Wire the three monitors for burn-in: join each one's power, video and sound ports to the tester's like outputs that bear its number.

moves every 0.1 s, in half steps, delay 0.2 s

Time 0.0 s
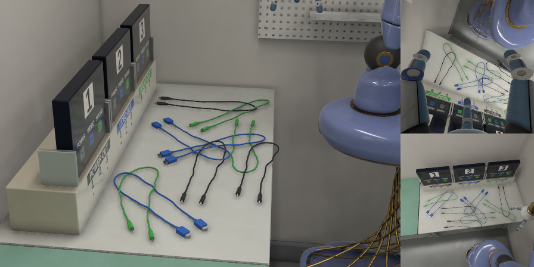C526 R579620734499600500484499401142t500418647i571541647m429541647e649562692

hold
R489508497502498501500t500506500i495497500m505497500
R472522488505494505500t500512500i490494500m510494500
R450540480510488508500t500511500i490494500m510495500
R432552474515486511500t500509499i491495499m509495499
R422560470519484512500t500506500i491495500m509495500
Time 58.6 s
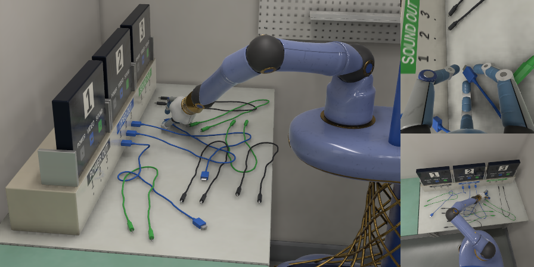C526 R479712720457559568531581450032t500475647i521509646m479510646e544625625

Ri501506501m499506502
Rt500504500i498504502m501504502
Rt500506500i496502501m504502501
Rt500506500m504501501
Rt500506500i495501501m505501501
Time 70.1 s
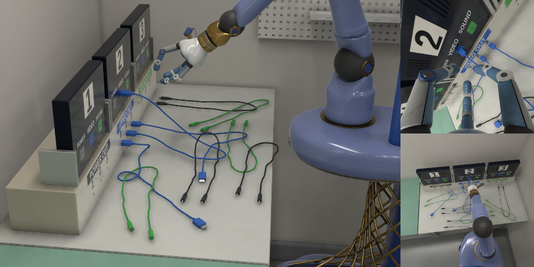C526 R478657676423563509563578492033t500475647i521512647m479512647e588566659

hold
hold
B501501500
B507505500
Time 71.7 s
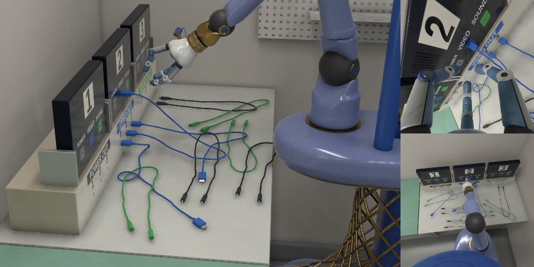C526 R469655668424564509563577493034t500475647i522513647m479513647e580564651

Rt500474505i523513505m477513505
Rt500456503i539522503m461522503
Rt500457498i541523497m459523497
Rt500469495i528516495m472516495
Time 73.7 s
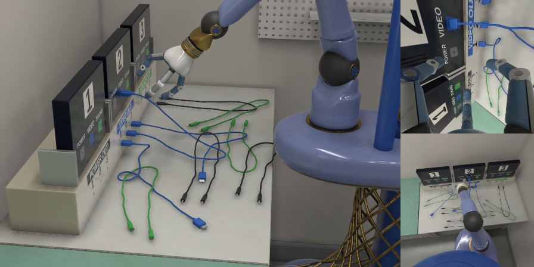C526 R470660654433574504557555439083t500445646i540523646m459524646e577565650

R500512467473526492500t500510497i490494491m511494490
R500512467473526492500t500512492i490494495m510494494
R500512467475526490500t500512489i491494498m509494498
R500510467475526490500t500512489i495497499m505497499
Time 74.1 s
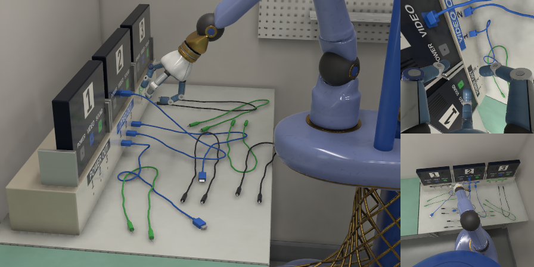C526 R470663647438578502546538420054t500457645i526515634m473516634e575567647

R499510469475528492500t500510494i495497500m505497500
R499510469475528492500t500507497
R500510467477528489500t500506499
R501510469477528489500t500505500
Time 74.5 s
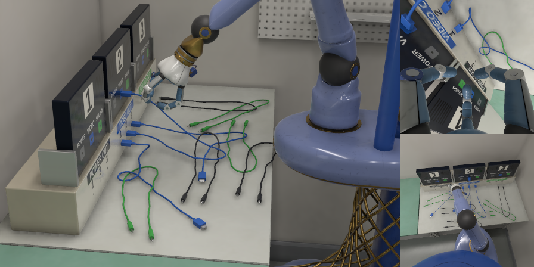C526 R470666639444583499527517405031t500472633i518510633m481511633e572569642

R501512469477530491500t500504500
R500512467477530491500i498499499m502499499
R500512467479530489500t500504498i494497497m506497497
R501512469479530489500t500501499i499500499m501499499
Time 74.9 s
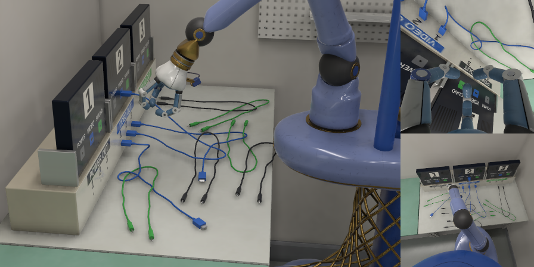C526 R470669633449586497509501400026t500477633i517510633m482510633e571570639

R501512469479530489500t500501501i502501501m499501501
R501510469479530489500
R500510467481530488500t500501501
R500512467481530488500
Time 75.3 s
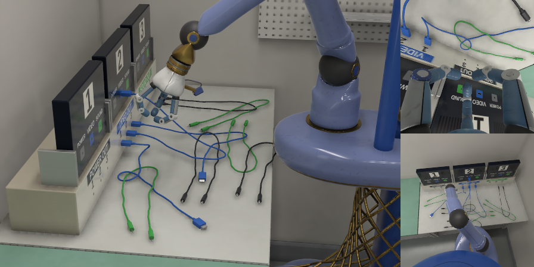C526 R470672625455589493482484403023t500479633i517510632m484510632e568573633

R500510467481532488500
R501510469481532488500
R501510469483532488500
R500512467483532488500
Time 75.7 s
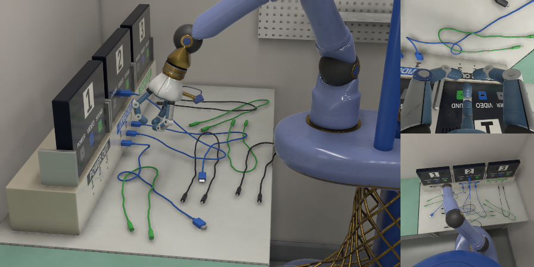C526 R470674619461592491461475411023t500480633i517510633m483510633e566576629

R501512469484530487500
R501512469484532485500
R498512467484532485500
R498512467484532487500e488522476
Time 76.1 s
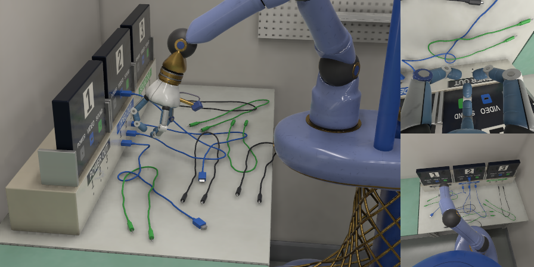C526 R471676612467594489439470426023t500480633i517510633m483510633e563579625

R498512467484532487500e489524474
R500512467486534487500e488522478
R498512467486534485500e485522483
R499512469488532484500
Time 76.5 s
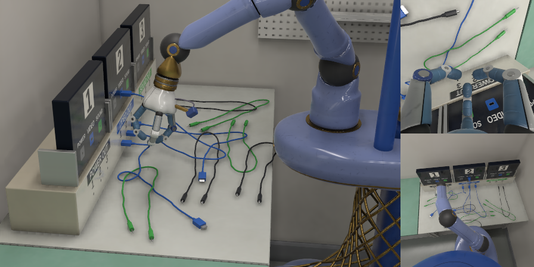C526 R470680604474596485418470450024t500480633i517510633m483510633e560585618

R499512469488532484500
R500512467488534484500
R500512467488534484500
R501512469490534484500
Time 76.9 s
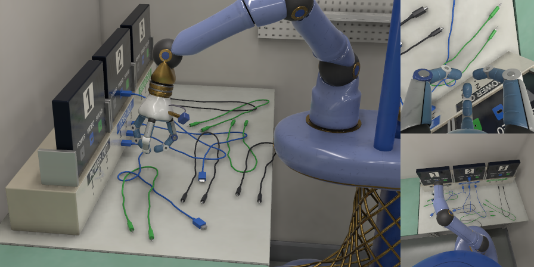C526 R470682597481597482406477475024t500480633i517510633m483510633e557590615

R499510469490534484500
R499510469490532484500
R498512467492532483500
R499512469494532485500
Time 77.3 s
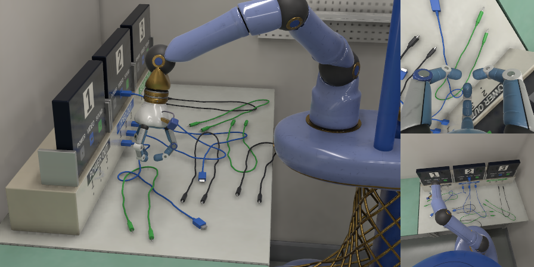C526 R471684591487597480401487498024t500480633i517510633m483510633e554594613

R500508482496520491500
hold
hold
hold
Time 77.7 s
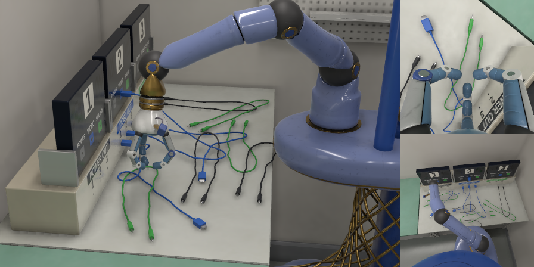C526 R471686586492597478401496516024t500480633i517510633m483510633e552599611

hold
R499504488496514493500
R500510475494528485500
R500514467496534483500e486532485
R502512467496534483500e488534484
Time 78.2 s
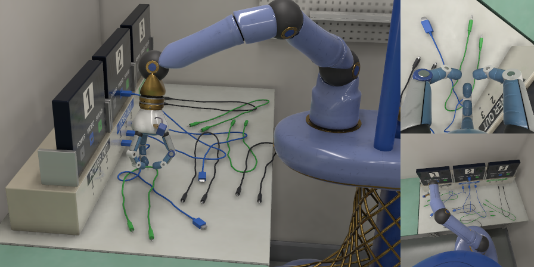C526 R471687585493597477402498519024t500480633i517510633m483510633e551600611

R502512467496534483500
R499512469496534483500
R499512469495534481500
R501516471495534481500
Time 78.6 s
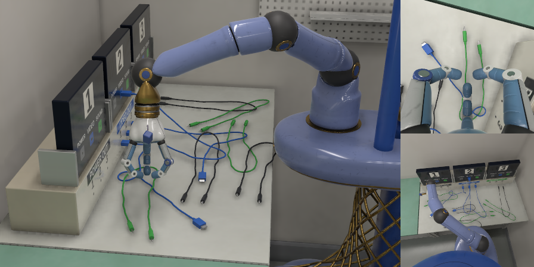C526 R471689578500597475410511543023t500480633i517510633m483510633e548607608

R501518471497534480500
R501518471498532482500
R500520473500532482500
R500522475499532480500
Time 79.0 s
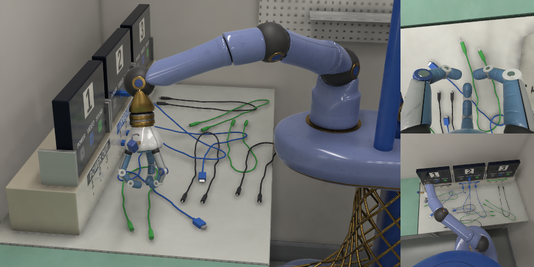C526 R471693571507596472427524564023t500480633i517510633m483510633e543614608

R501526477500532482500
R502526483500528484500
R504524484499520488500
R504522491498512492500
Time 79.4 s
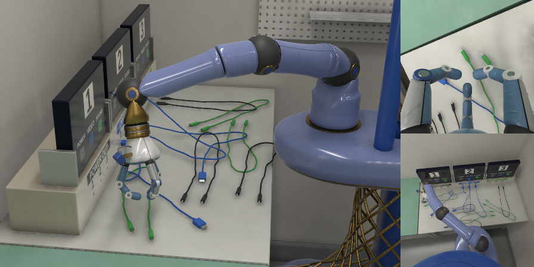C526 R471698566514594470448533579023t500480633i517510633m483510633e539622609

R501514496
hold
hold
hold
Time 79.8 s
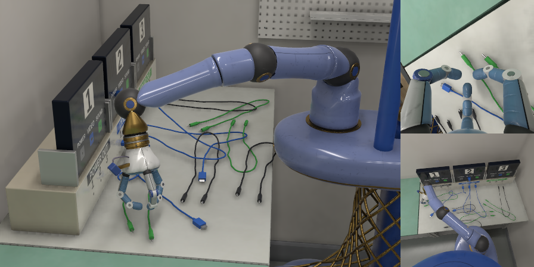C526 R472702563517593468459536584023t500480633i517510633m483510633e537626609

hold
R502512493493498498500
R502524485486496493500
R503534479481494488500
R507538478479492489500
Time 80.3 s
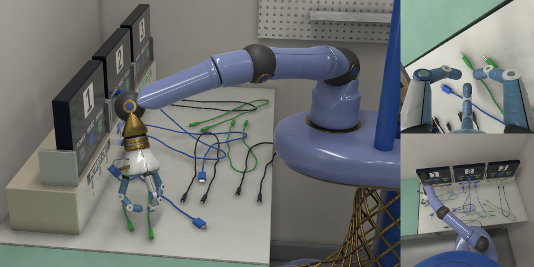C526 R473704562519591464458541581023t500480633i517510633m483510633e535628610

R508542482484494492500
R507544486489496497500
R506536490
R504524493498500499500
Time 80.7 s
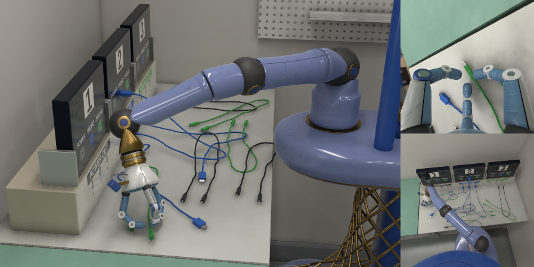C526 R474712558526586455458552574023t500480633i517510633m483510633e531636613

R503514497
Ri500503501
Ri500503501m499502501
Ri500504501
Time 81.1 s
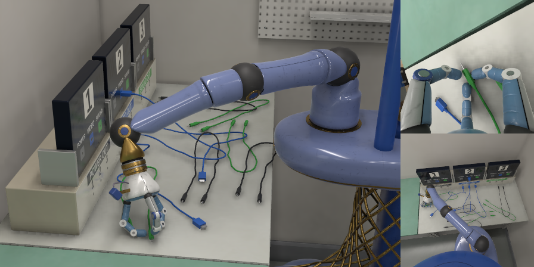C526 R475716556527585454458553573022t500480633i517508632m484508632e531640614

Rt500503500i497502501m502501501
Rt500505500i495500501m504499501
Rt500505500
Rt500505499i495499500m504499500
Rt500499500i495499500m505499500
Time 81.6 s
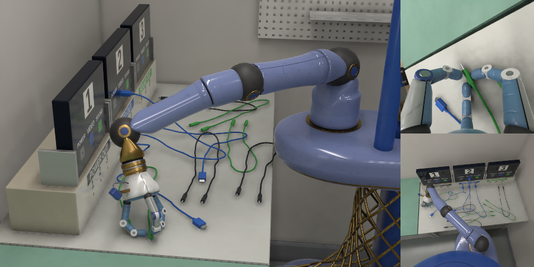C526 R475716557527585454458553573018t500483633i516507632m484507632e531640614

Rt500503498i495499497m505499497
hold
R502502500
R502494500i495499497m503501499
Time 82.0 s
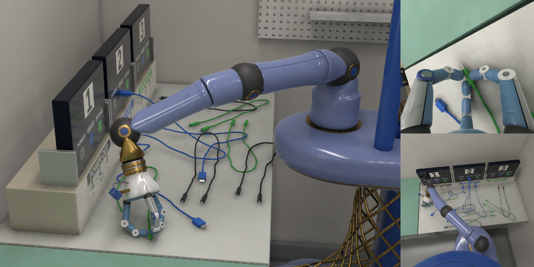C526 R475716556527585454458553573012t500485632i513505633m488505632e531640614

R502484500m503500499
R502474500m504499498
R500466502t500501499i494498496m505499497
R500464502t500502499m506498497
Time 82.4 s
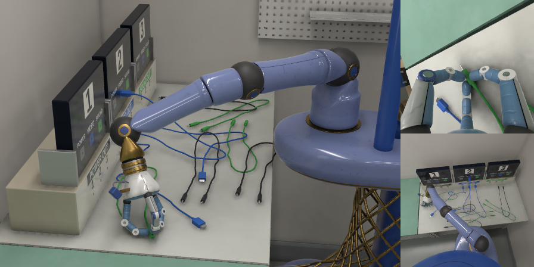C526 R475714556527584454458554573010t500487631i512506632m488505632e531638614

R500478500i493497495m506498496
Rt500502499i492497495m507498496
R500498500t500502499i491497494m508497495
Ri490497494
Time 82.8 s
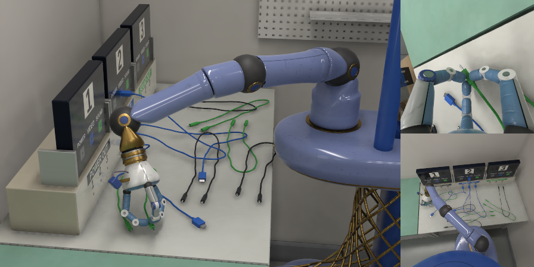C526 R475708556527585454458553573009t500489630i513505632m488505631e532635614

R500498500t500502499i489496493m509497494
Rt500502499i489496492m510497493
Ri488496491m511497492
Rt500503499m512496492
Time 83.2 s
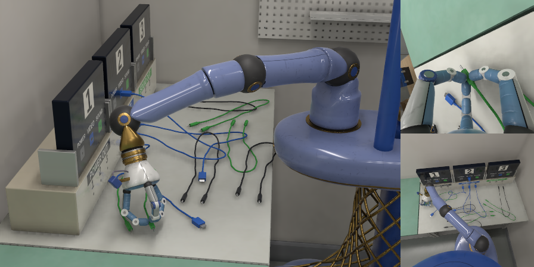C526 R475708556527584454458553573008t500490629i512505632m488505631e532635614

R500498502i487495490m513496491e507500494
R501488512i486495489m513496490
R500478527500502500500t500503499m514496490
R505468552500512500500i484494488m515495489
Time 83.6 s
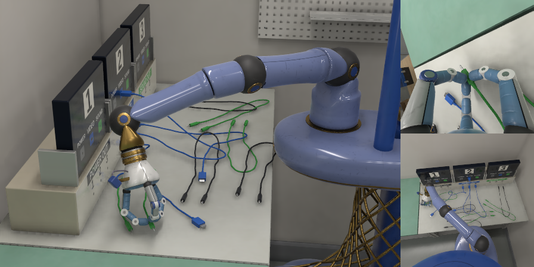C526 R475708557527585454458553573007t500491629i512505632m488505631e532635613

R512464573498522499500t500503499i484494487m516495488
R518464590498528499500t500504499i483494486
R520468604498534499500i482494485m517495487e536406514
R525474607498536499500t500504498i481493484m518494486
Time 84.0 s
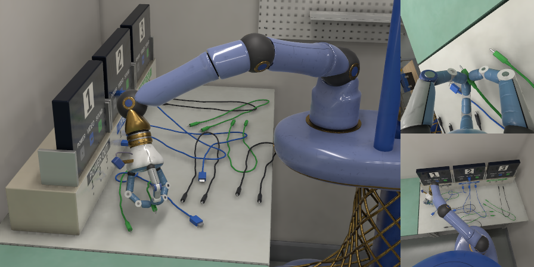C526 R476701569521583449467555576007t500491629i512505632m488504631e536621613

R526476605498536499500i481493483m518494485
R524478605497536497500i480493483m519494485
R525478607497534497500t500503500e523444533
R523474608498534499500i480493482m519494484e523448533
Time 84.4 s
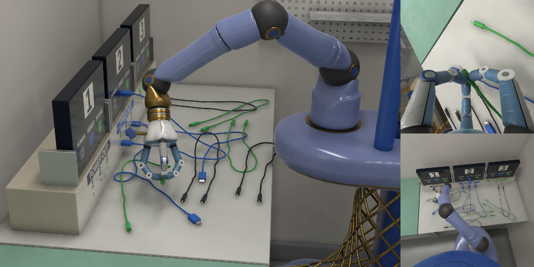C526 R481695593505581442491558581006t500492627i512505632m488504631e545598620

R521472608498536499500e522450538
R519472609498536499500t500501502m519495484e519456543
R519474609498536499500e519460543
R521474608498536499500e519462543
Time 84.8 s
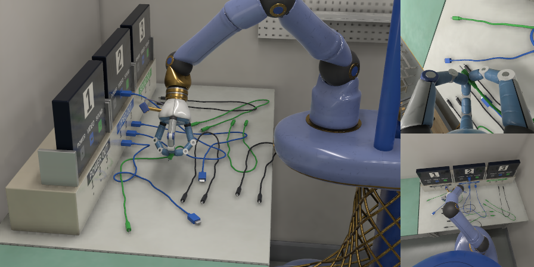C526 R486689616490580440512561579006t500493627i512506632m488504631e549587628

R523474610498536500500t500500502i481493483m520496484e517466545
R523476610496536501500e515470544
R519478611496536501500e513476542
R515482610498536500500t500499503m520497484e506484540
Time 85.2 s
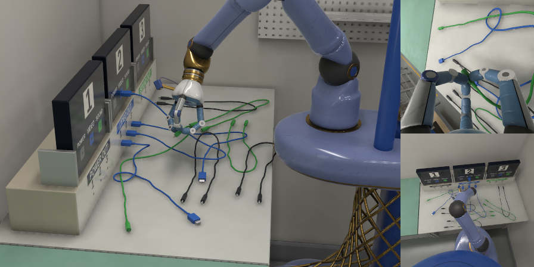C526 R490684639473578443532563571006t500493627i512506632m488504631e553580638

R512486608498536500500e501488539
R508490607497536503500t500498504m520497483e493496539
R502494609497536503500e486502536
R500500609499536502500e480508536
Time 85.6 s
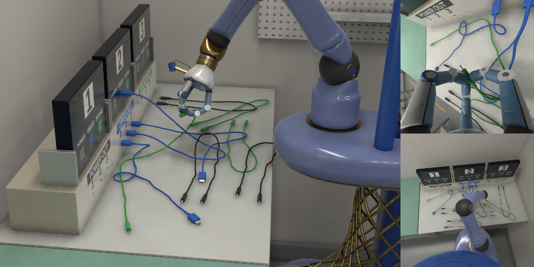C526 R492681660460576449547565560006t500493627i512506632m488504631e554577644

R498504610499536502500e474512535
R496512606499536502500e466520537
R491518605499536502500e462526538
R484526601499536504500m520498483e458534537
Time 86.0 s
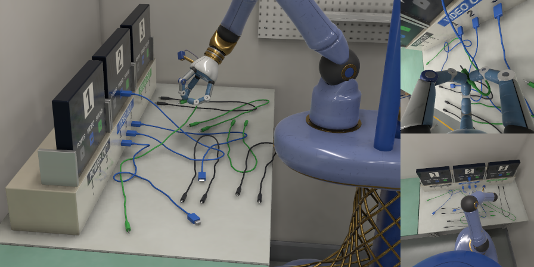C526 R492681683446574460559568544007t500491629i512506632m488504631e550579652

R477534598499538504500i482493483m520498484e455540536
R472542594501538504500e455546534
R466548589501538504500t500499502m519499485e455552534
R464554585501538504500i482493484e456556531
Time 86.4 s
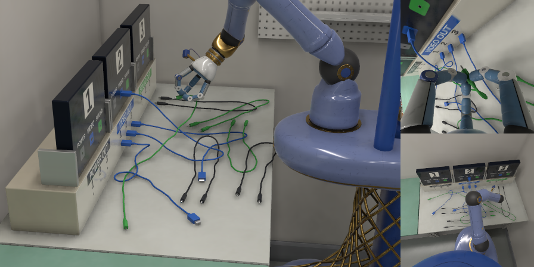C526 R488687705435572475567570525007t500490630i512506632m488504631e540586661

R459558582501538506500e458560531
R454558579501538506500t500501501m520498484e461562526
R448556573501536506500t500501500
R441544554501532504500m519499485
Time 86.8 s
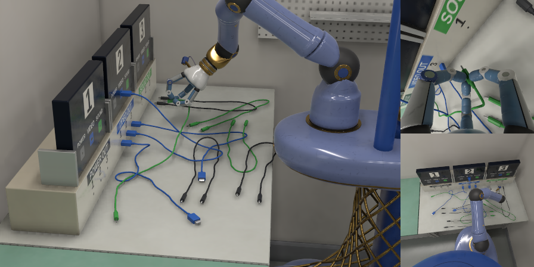C526 R479699724429570493569572507008t500489631i512506632m488504631e531598669

R440526531503526503500i483494485
R450514513m518499486
R464508503502506501500
R482504500t500502499i482494485m519497485
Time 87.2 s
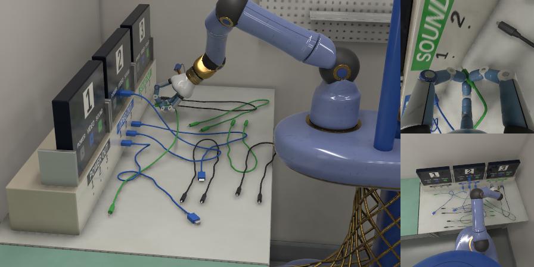C526 R467707735427568507568573493008t500489632i512506632m489505631e525608672

R493500498t500500501i485496489m514498490
Rm514499490
Ri485496488m514498489
hold
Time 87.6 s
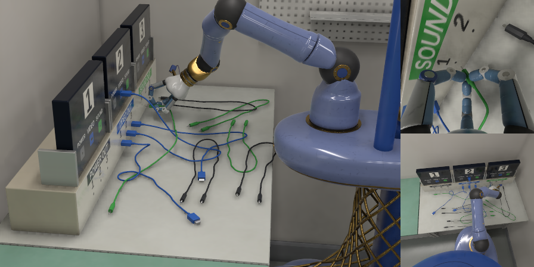C526 R464708736427568509567574492008t500489632i512506632m489505631e524610672

R498500500500500502500t500501499
R495498503501496512500i485496489m514498490
R491496506503492520500e492522516
R493496506502494516500t500503498i484495487m516498488
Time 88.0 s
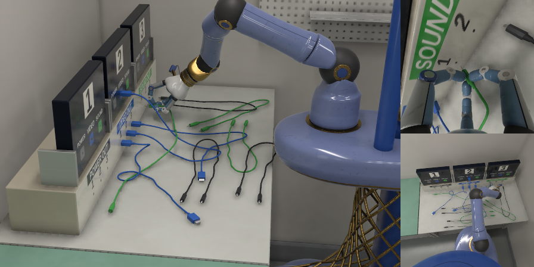C526 R463708735426566509566575493009t500488632i512506631m489505631e524610672

Rt500504497i483495486m517497487
Rt500505497i482494485m518496486
hold
Rt500505498i481494485
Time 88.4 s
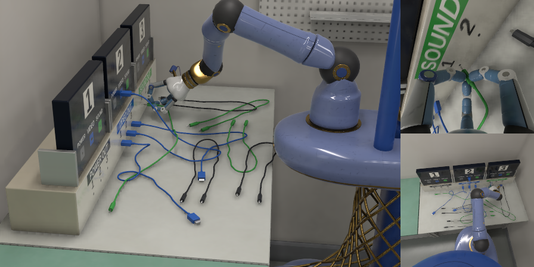C526 R462707736420560507559580496008t500489631i512506631m489505631e523613674

Ri481494484
R498500499
R496502499t500504498i481494485
R493502498
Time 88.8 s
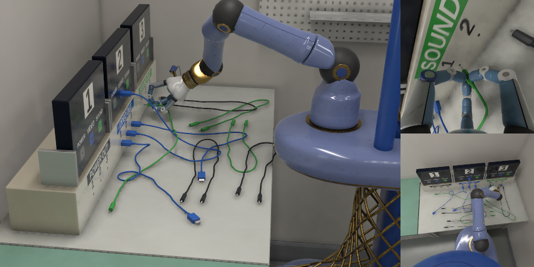C526 R462707736420560507559580496008t500489631i512506631m489506631e523613674

R492500500t500503498
R488500501
R488502501t500503499i482495486
hold
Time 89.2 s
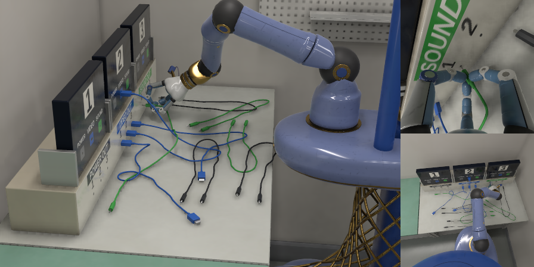C526 R461707736420560507559580495008t500490630i512506631m489506631e523614674

Rt500504499i480493484m519495485
Rt500506497i479492481m521494482
Ri479492482
hold
Rm520494483
R494500500500500502500
R490500500501500506500
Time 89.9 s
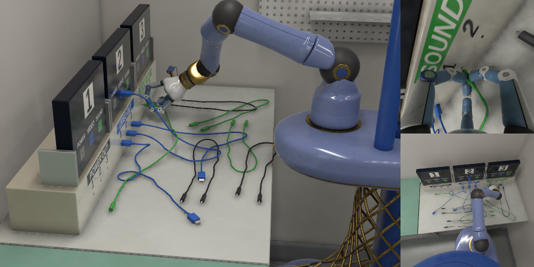C526 R460707736420559507559580495008t500490630i512506631m489506631e523614674

R488500501502500508500
R490500500500500508500
R488500501500498508500t500505498i479493483
R486500501502498508500
